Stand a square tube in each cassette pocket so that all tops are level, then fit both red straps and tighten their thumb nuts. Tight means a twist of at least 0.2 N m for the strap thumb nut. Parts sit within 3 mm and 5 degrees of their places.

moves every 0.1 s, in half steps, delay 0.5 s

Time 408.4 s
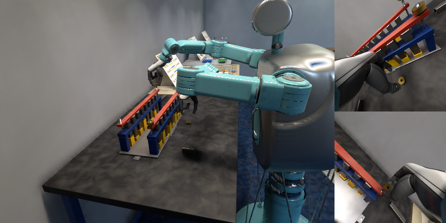C523 R477583542500600500402500519010t516530625i516564625m507545563e568545564 L517609495500600500600500504028t515483624i515424626m507457574e516551428

R501502496
R504502499
R503502501
R501502504
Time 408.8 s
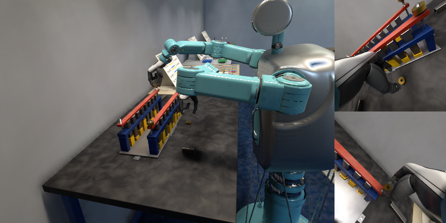C523 R477584542501600500402501519010t516529625i516564625m507545563e568546564 L517609495500600500600500504028t515483624i515424626m507457574e516551428

R499504503
R498506501
R499508498
R500508500
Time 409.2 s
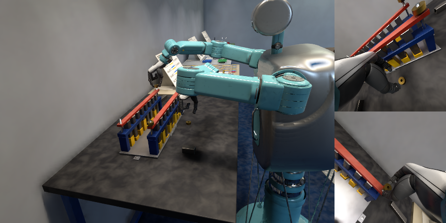C523 R477584542500600500402500519010t515530625i516564625m507545563e568546564 L517609495500600500600500504028t515483624i515424626m507457574e516551428

R500510500
R500510500
R500508500
R500502500
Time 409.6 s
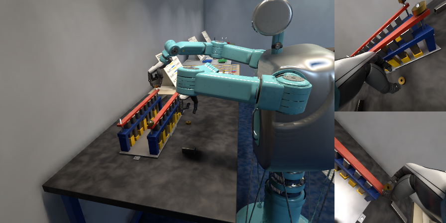C523 R477585542500600500402500519010t515530625i516564625m507545563e568546565 L517609495500600500600500504028t515483624i515424626m507457574e516551428

hold
hold
Rt501510497i501491497 L500516500t500498500i500503500
Rt499500500i500499500 L498532501t500494499i500507499m500500499e499530503
